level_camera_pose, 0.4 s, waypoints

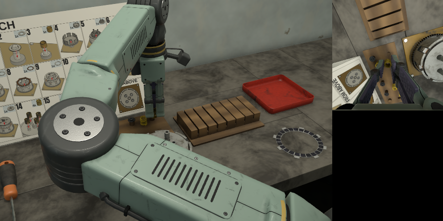R -40 457 676, 0 100 1, 9 1 -100, 17. Base. Camera 538, -1 57 82, 100 3 0
R490614419500600501509501400017 B500500500

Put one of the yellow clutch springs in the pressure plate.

R493602408500600500510500401014
